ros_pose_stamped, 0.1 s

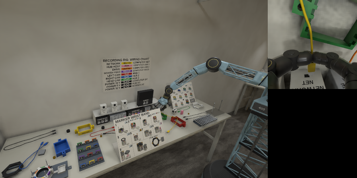R 516 -745 846, 18 -12 -98, 98 8 17, 0, tips 0 -12 158, 30 95 176, 0 8 161, -30 95 176. Base. Camera 1390 231 1636, -43 -81 -39, -89 45 5
pose: {position: {x: 0.5164, y: -0.7445, z: 0.8460}, orientation: {x: 0.679, y: 0.726, z: 0.016, w: 0.107}}
gripper: {position: 0.0000}
thumb: {thumb_x: 0.0000, thumb_y: -0.0117, thumb_z: 0.1579}
index: {index_x: 0.0303, index_y: 0.0946, index_z: 0.1759}
middle: {middle_x: 0.0000, middle_y: 0.0081, middle_z: 0.1606}
ring: {ring_x: -0.0303, ring_y: 0.0945, ring_z: 0.1760}
base: {forward: 0.0000, left: 0.0000, turn_left: 0.000}

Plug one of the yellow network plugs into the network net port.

pose: {position: {x: 0.5176, y: -0.7463, z: 0.8382}, orientation: {x: 0.678, y: 0.727, z: 0.018, w: 0.108}}
thumb: {thumb_x: 0.0000, thumb_y: -0.0052, thumb_z: 0.1544}
index: {index_x: 0.0303, index_y: 0.0941, index_z: 0.1763}
middle: {middle_x: 0.0000, middle_y: -0.0024, middle_z: 0.1541}
ring: {ring_x: -0.0303, ring_y: 0.0940, ring_z: 0.1764}
